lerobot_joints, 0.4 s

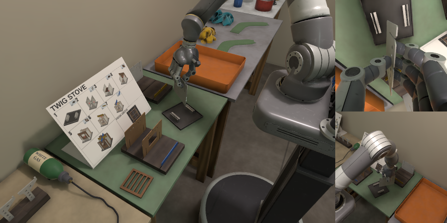R joints 47 36 41 121 -40 34 -48, 533 -57 166, 10 13 -99, 59 79 16, 0, tips 0 -10 175, 30 10 177, 0 10 177, -30 10 177. Torso joints 896. Base. Camera 118 760 810, 38 -63 -68, -86 -51 -1
{"j1.pos": 46.6, "j2.pos": 36.4, "j3.pos": 40.9, "j4.pos": 120.9, "j5.pos": -39.5, "j6.pos": 33.7, "j7.pos": -47.7, "grip.pos": 0, "thumb_x.pos": 0.0, "thumb_y.pos": -9.5, "thumb_z.pos": 174.8, "index_x.pos": 30.3, "index_y.pos": 9.9, "index_z.pos": 177.3, "middle_x.pos": 0.0, "middle_y.pos": 9.9, "middle_z.pos": 177.3, "ring_x.pos": -30.3, "ring_y.pos": 9.8, "ring_z.pos": 177.4, "t1.pos": 895.8, "forward.pos": 0.0, "left.pos": 0.0, "turn_left.pos": 0.0}

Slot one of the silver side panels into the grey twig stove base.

{"j1.pos": 53.0, "j2.pos": 35.3, "j3.pos": 44.9, "j4.pos": 128.7, "j5.pos": -40.9, "j6.pos": 31.3, "j7.pos": -59.3, "grip.pos": 0, "thumb_x.pos": 0.0, "thumb_y.pos": 10.3, "thumb_z.pos": 164.5, "index_x.pos": 30.3, "index_y.pos": -0.6, "index_z.pos": 173.0, "middle_x.pos": 0.0, "middle_y.pos": -0.5, "middle_z.pos": 173.0, "ring_x.pos": -30.3, "ring_y.pos": -0.9, "ring_z.pos": 172.5, "t1.pos": 895.4, "forward.pos": 0.0, "left.pos": 0.0, "turn_left.pos": 0.0}
